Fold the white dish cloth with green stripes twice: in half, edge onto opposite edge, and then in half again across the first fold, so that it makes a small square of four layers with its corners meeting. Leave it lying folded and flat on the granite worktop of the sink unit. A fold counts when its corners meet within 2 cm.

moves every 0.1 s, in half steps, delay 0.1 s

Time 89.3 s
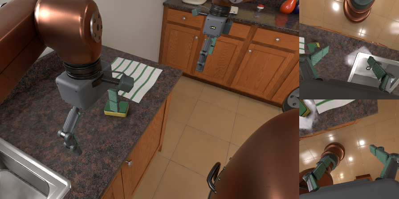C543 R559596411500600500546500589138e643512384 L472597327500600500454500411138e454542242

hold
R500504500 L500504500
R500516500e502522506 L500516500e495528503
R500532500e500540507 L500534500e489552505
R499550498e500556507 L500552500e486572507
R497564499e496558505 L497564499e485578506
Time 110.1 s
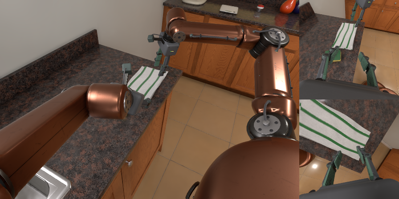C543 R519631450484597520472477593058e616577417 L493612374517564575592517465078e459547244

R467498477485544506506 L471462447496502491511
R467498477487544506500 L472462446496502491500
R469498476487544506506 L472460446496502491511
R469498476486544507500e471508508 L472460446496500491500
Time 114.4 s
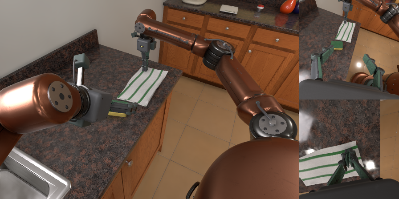C543 R502646471500600501541499591001e576594423 L479594350527565571593501464110e452553216

R499502496499500503500
hold
hold
hold
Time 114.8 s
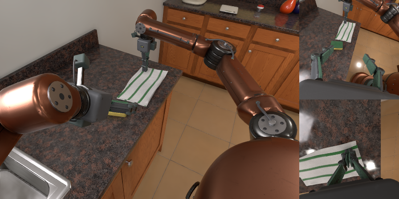C543 R501646470499600501541500591001e577594423 L479594350527566571593501464110e452553216

hold
R494504499
R491504501
R485504503
R482504503
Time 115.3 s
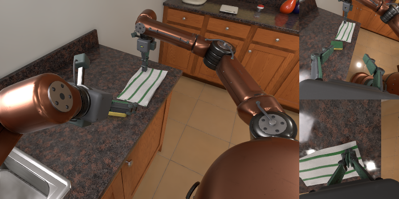C543 R501646471499600501541500591001e576594423 L480594350527565571593501464110e452553216

R481504504
R482504503
R487504502
hold
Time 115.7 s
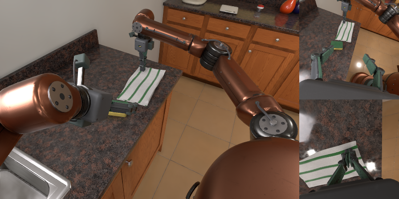C543 R498646471499600500541500591001e573595422 L480594350527565571593501464110e452553216

hold
hold
R496494498500496500500
R496484498500490500506
R493480497500478500500
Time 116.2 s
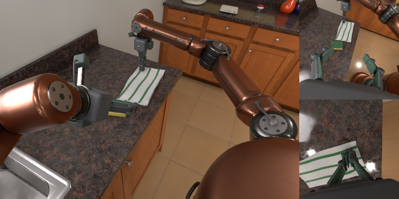C543 R497646471499600501540500592001e572595422 L479594350527566571593501464110e452553216

R493482497500466500506
R491486494500456500500
R491492494500454500504
R491492494500454500500
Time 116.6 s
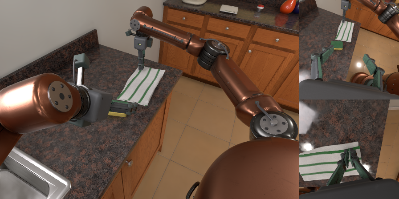C543 R496643471499600500522500598006e570594422 L479594350527566571593501464110e452553216

R491492494500454500500
R491492494500452500500
R491494494499452498504
R491494494499454498500
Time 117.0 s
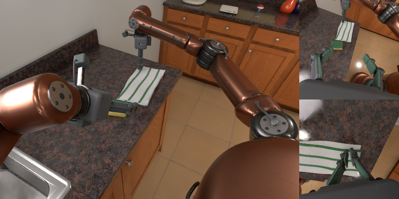C543 R494642470499600500494500600010e568594421 L479594350527566571593501464110e452553216

R491494494499454498503
R494494495500454500500
R494496495500454500500
R495498496500454500500
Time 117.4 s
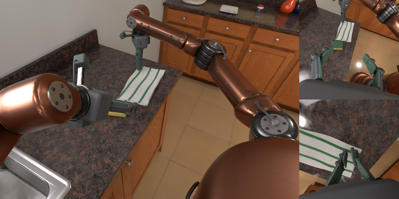C543 R493641469500600499468501595015e566594421 L479594350527566571593501464110e452553216

R494498495500454500500
R494498495502454499500e494494499
R493500493502452499503e494494499
R494502492500452500500e497496499
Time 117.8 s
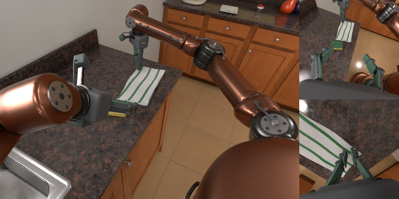C543 R492641468500600499444501583015e565594420 L479594350527566571593501464110e452553216

R494502492499454498500e498500497
R496504491499454498500
R496506491499454498500
R497506492500454500500
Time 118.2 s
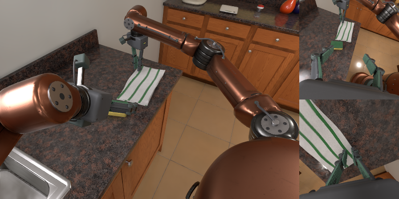C543 R491642467501600499423502564018e564593420 L479594350527566571593501464110e452553216

R497508492500454500500
R498508494500458500500
R499510496500464500500
R499516496500476500500
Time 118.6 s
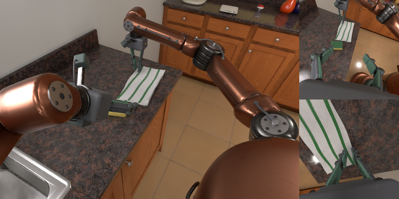C543 R490643466502600500409502542018e565594420 L479594350527566571593501464110e452553216

R501522497
R501520497
hold
hold
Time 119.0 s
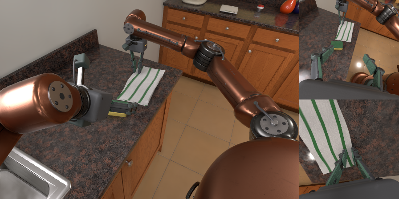C543 R490645466502600500406502535018e565595421 L480594350527565571593501464110e452553216

hold
R498506501499500498494
R496508501
hold
R496506501500500500493
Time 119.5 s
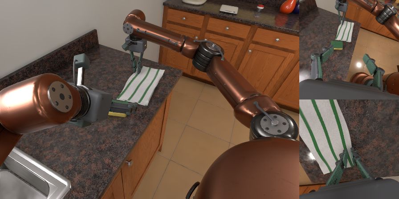C543 R490646466502600499406502535012e564595420 L480594350527565571593501464110e452553216

R497506502
R495506503501500502496
R495506503
R494504502500502500506
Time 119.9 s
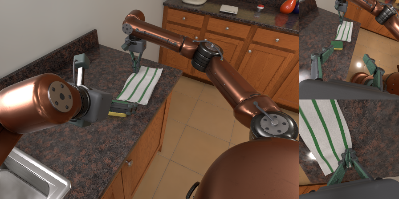C543 R489646466502600500406502535001e563596420 L479594350527565571593501464110e452553216

hold
hold
hold
R500506500
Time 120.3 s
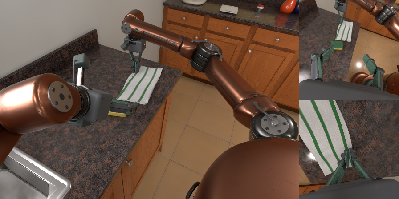C543 R489646466502600499406502535004e562595420 L480594350527565571593501464110e452553216

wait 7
R500504500
R500492500
R503480505500500500512
R514474517504498499500
R527472532509494499522
R539478546512490499500
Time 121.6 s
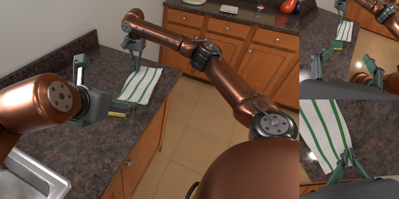C543 R489644467502600500406502535012e562595420 L479594350527566571593501464110e452553216

R542486554513490498516
R543494555513490498500
R538500552512492499500e522492507
R529506546
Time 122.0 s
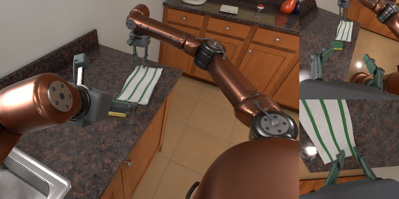C543 R496641475503600507405501530036e566593421 L479594350527566571593501464110e452553216

R519512538
R510514522
hold
R501502502
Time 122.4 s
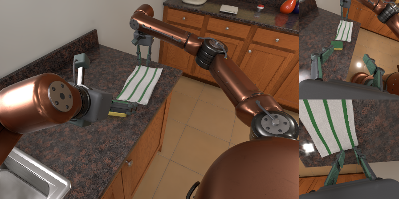C543 R500643482503599510404500528036e567593421 L479594350527566571593501464110e452553216

hold
hold
hold
hold
R500504500
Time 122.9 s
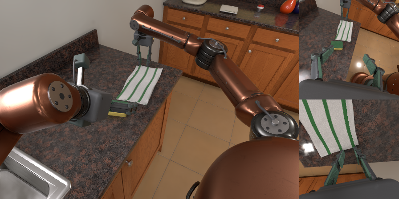C543 R500643482503599510404500528036e567593421 L479594350527566571593501464110e452553216

R500512500
R500518500
R502518499
R502510499
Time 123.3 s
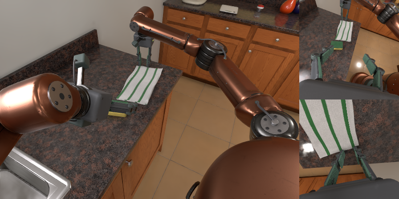C543 R500645483503599510404500528036e567594421 L479594350527566571593501464110e452553216

hold
hold
R500508500499500498490
R500508500499500498490
R500508500497500499490
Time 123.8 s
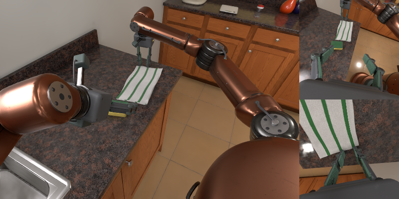C543 R500645482503599510404500528035e568594421 L479594350527565571593501464110e452553216

R500506500498500501490
R503506501498500501490
R503506501498500501490
R503506501498500501492
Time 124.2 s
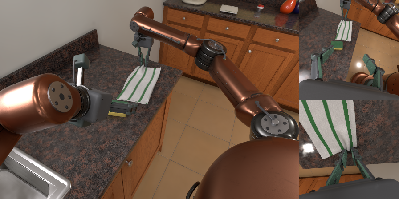C543 R500645482502600509404500528015e567594421 L479594350527565571593501464110e452553216

R500504500497500499494
R500504500
hold
hold
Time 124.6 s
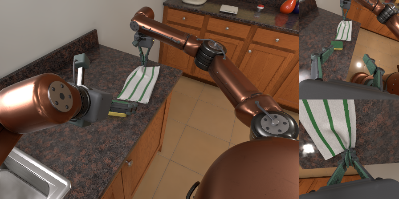C543 R500645483502600508404500528003e566594421 L480594350527566571593501464110e452553216

R500504500498500501500
hold
hold
hold
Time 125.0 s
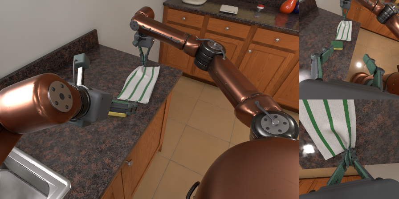C543 R500646483502600507404500528003e566594421 L479594350527565571593501464110e452553216

R500490500
R500476500
R500464500
R502460499500500500495
R502472499
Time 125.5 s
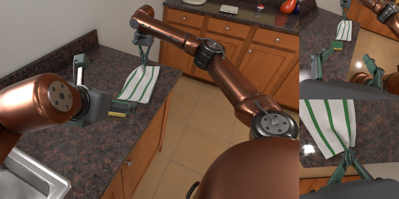C543 R500643483502600507404500528003e565593420 L479594350527566571593501464110e452553216

R500484500
R500496500
hold
hold
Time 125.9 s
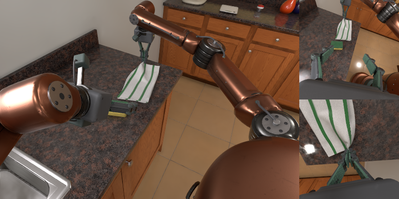C543 R500639483502600506404500528002e564592420 L479594350527566571593501464110e452553216

hold
hold
R501484497
R499468496
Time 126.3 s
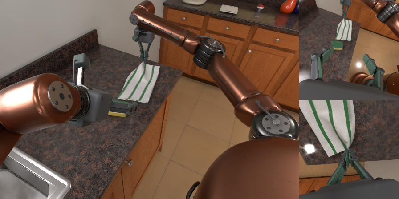C543 R500639483502600506404500528002e565592420 L479594350527566571593501464110e452553216

R498456494
R498456494
R498470494
hold
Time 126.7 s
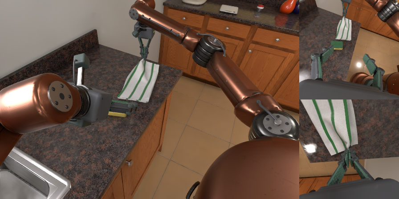C543 R500633482502600506404500528002e564589420 L479594350527565571593501464110e452553216

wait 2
R500498500
R498504501502498499500
R493520505504494499500
R488534508506492498500
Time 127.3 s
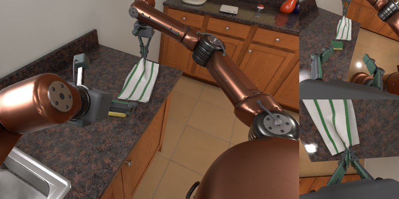C543 R500632482502600507404500528002e563588419 L479594350527566571593501464110e452553216

R487544509506492498500
R485544510504494499500
R488544508
R488534508503498501512
